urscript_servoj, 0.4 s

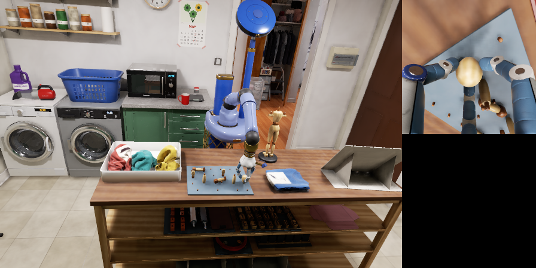R joints -1 58 -9 64 9 59 58, 658 -41 52, 0 0 -100, 39 -92 0, 32, tips 0 -24 146, 21 12 146, -20 12 146. Torso joints 593. Base. Camera 1718 -512 860, -88 17 -44, 15 99 7
servoj([-0.0154, 1.0136, -0.1614, 1.1128, 0.1571, 1.0253, 1.0202])
rq_move(198)
set_thumb([0.000, -0.024, 0.146])
set_index([0.021, 0.012, 0.146])
set_middle([-0.020, 0.012, 0.146])
set_torso([0.593])
set_base([0.000, 0.000, 0.0000])

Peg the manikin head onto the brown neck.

servoj([-0.0177, 0.9692, -0.1670, 1.0985, 0.1526, 1.0848, 1.0236])
rq_move(224)
set_thumb([0.000, -0.017, 0.144])
set_index([0.012, 0.007, 0.143])
set_middle([-0.012, 0.007, 0.142])
